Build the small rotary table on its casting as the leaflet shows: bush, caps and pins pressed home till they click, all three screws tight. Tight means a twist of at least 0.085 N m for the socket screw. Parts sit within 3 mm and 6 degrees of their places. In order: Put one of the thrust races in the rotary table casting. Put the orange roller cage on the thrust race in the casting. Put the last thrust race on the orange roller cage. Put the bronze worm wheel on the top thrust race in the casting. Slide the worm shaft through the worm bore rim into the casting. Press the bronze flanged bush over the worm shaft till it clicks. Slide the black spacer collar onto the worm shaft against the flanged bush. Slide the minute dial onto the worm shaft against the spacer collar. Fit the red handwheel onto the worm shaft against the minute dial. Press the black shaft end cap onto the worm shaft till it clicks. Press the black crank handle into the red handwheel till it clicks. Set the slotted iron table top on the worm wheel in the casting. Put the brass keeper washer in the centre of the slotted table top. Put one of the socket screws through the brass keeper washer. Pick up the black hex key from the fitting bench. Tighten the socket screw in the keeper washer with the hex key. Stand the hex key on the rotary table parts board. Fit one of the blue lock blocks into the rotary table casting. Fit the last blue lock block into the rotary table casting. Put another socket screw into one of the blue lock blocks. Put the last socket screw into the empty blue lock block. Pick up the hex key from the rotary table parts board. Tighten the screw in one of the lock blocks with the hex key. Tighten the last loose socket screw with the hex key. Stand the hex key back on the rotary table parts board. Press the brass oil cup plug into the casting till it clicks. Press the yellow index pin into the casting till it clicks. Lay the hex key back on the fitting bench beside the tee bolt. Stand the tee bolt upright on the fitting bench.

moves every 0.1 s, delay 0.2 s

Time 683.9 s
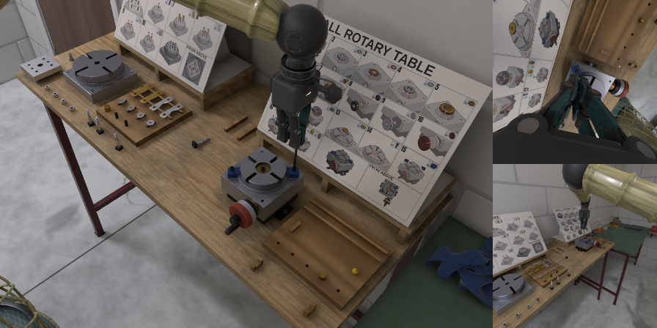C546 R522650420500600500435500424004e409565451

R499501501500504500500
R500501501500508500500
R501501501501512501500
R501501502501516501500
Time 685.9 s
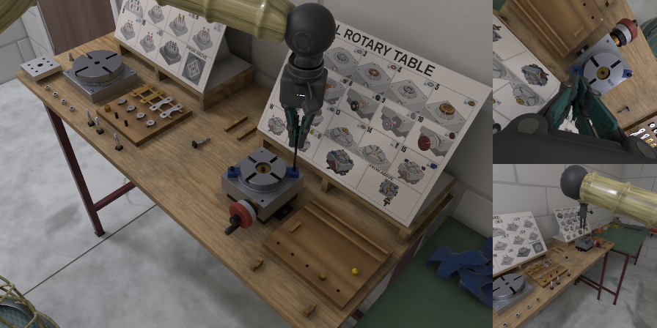C546 R526650421500600500403500525004e411575453

R502500499500518500500
R502500499500518500500
R502501498500519500500
R501501498500519500500
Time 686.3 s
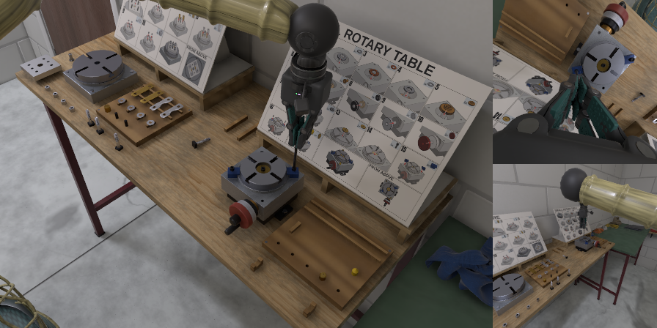C546 R527650421500600500414500551004e412577453

R501501497500519500500
R501501498500519500500
R501501498500519500500
R501501498500519500500
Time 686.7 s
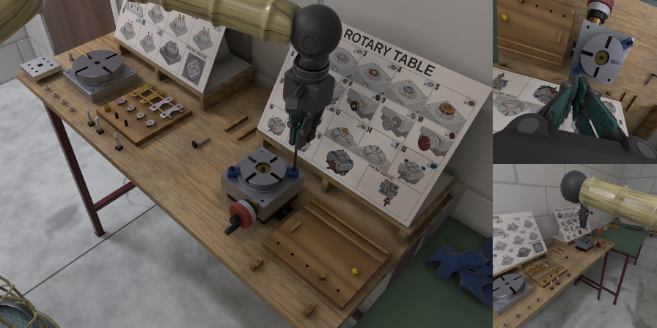C546 R528650420500600500432500573004e413578453

R501501498500518500500
R500501499499518500500
R500501499500519500500
R500501498500519500500
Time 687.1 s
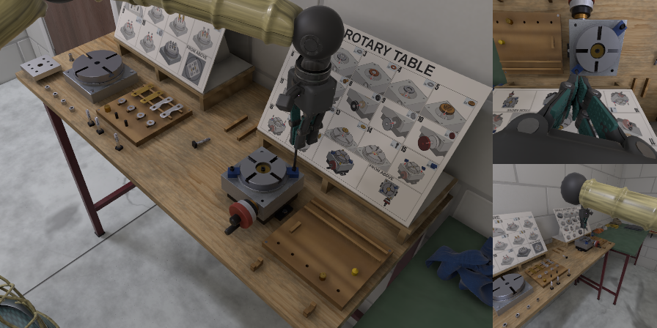C546 R528650419500600500455500589004e414580452

R500501498500518500500
R500501498500518500500
R500501498500518500500
R499501498500517500500
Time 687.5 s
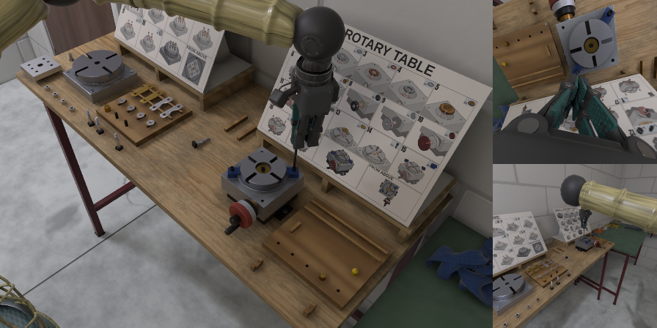C546 R529650418500600500482500598004e414581453

R499501499500514500500
R499501499500510500500
R499501500500506500500
hold
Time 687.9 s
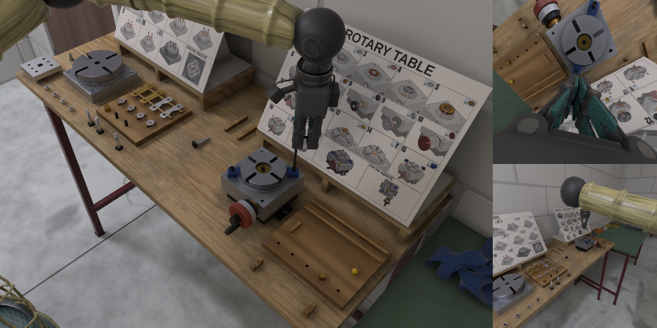C546 R529650417500600500506500600004e414583453

hold
hold
R500500500
R500499500500498500500
R499498501500497500500
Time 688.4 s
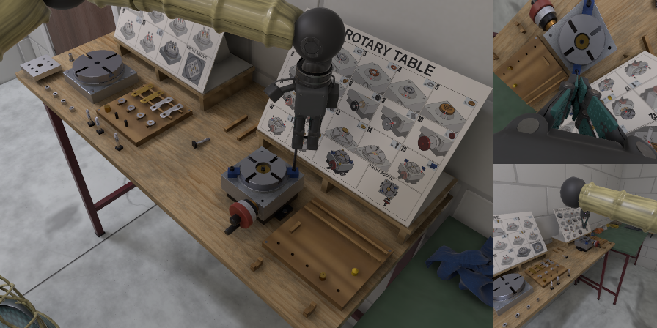C546 R529650417500600500512500599004e414583453

R499496501500497500500
R499495500500496500500
R500496499501497500500
R500497501501497500500
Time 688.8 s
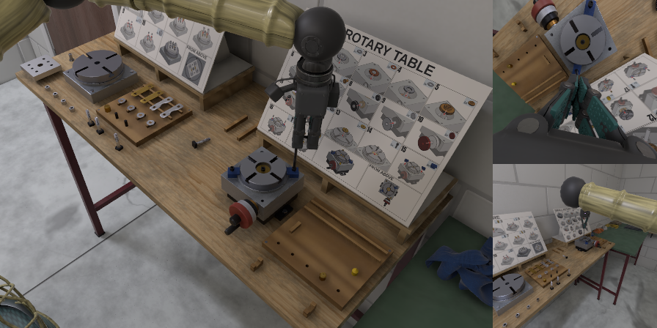C546 R529649417500600499509501600004e414582453

hold
R499499501499499500500
R499499499
R499499500500499500500
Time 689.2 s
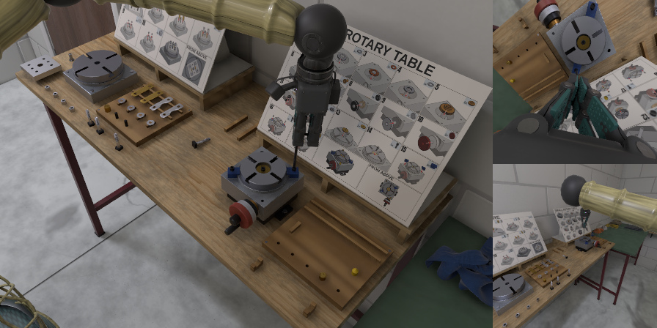C546 R529648417500600501504500600004e414581452

hold
hold
hold
hold
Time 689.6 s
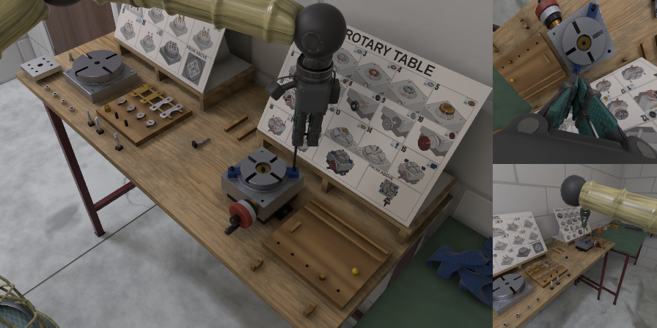C546 R529648417500600500503500600004e414581453

R500500500
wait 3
R500499500500497500500
R500499501500492500500
R499500502500484500500
R499500503500477500500
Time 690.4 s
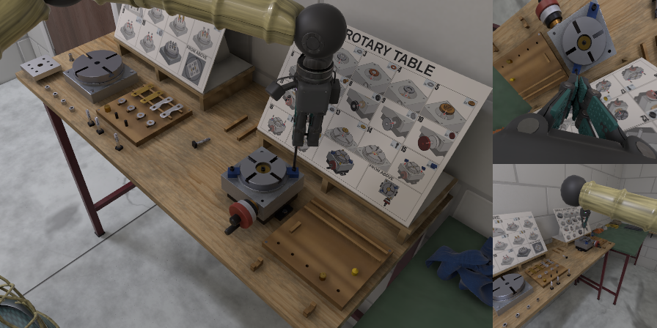C546 R529648417500600500501500600004e414581452

R498499504500472500500
R498498504500468500500
R498499504500466500500
R497500504500465500500
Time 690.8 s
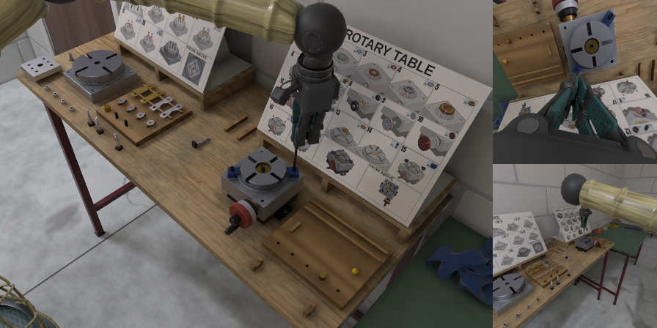C546 R529648418499600500469500595004e414580452

R496500504500465500500
R496499504500466500500
R495499503500466500500
R495499502500465500500
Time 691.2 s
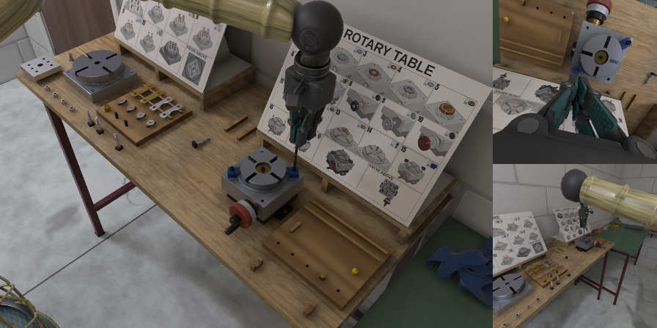C546 R528648420500600500425500567004e412576452

R495499500501465500500
R495499501500466500500
R495499500500466500500
R494500499500465500500
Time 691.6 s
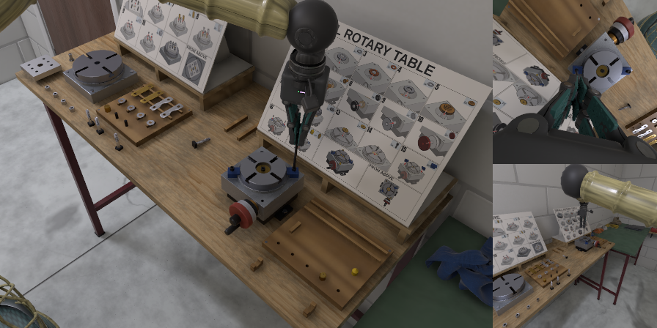C546 R526648421500600500402500520004e411572452

R495499499500465500500
R496498499500465500500
R495499498500466500500
R496500497500466500500
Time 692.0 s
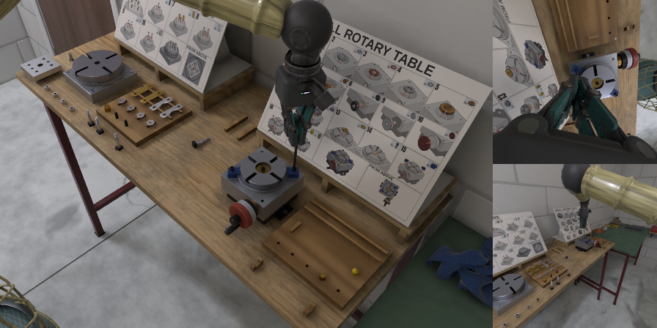C546 R524648421500600500405500468004e409568451

R496499497500465500500
R497499496500465500500
R497499496500465500500
R498500496500465500500
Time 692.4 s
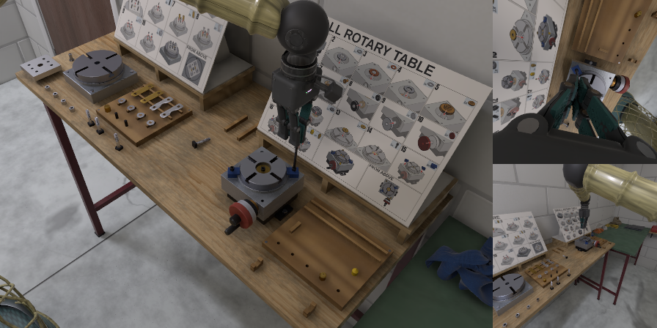C546 R522648420500600500435500424004e409563450

R498500496500466500500
R499499496500466500500
R500499495500466500500
R500499495500465500500
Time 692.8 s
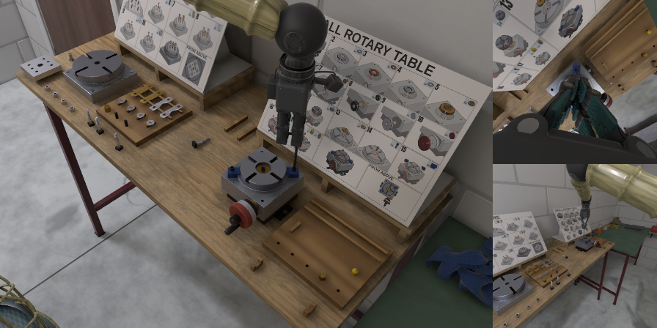C546 R521648418500600500482500402004e409558447

R501499496500466500500
R500500496500465500500
R502499496500465500500
R502499496500465500500
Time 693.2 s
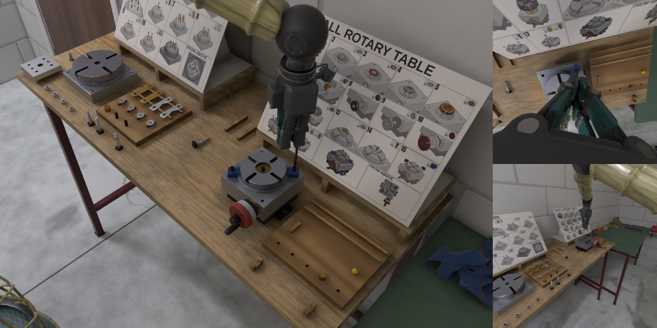C546 R521648416500600500534500406004e410552443

R503499496501466500500
R503499498500466500500
R503500498500465500500
R504499499500465500500
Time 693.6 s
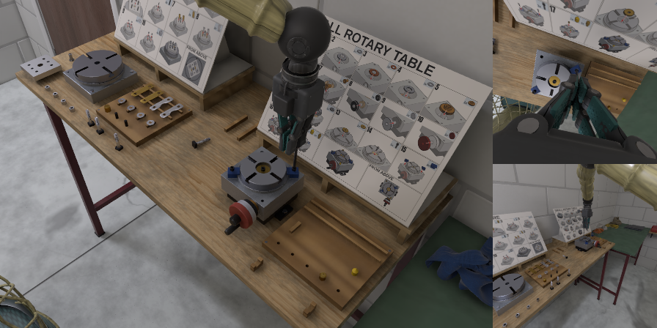C546 R523648414500600500577500436004e413546437

R504499499500466500500
R505499499500466500500
R505499500500465500500
R504500501500466500500
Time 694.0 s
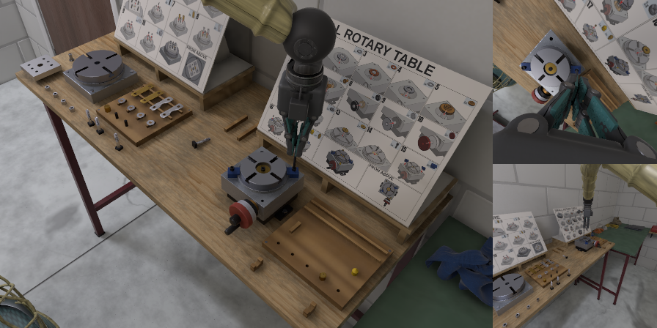C546 R524648413500600500599500483004e416541431

R503499501501469500500
R502499501501474500500
R502499502500482500500
R501499501500489500500
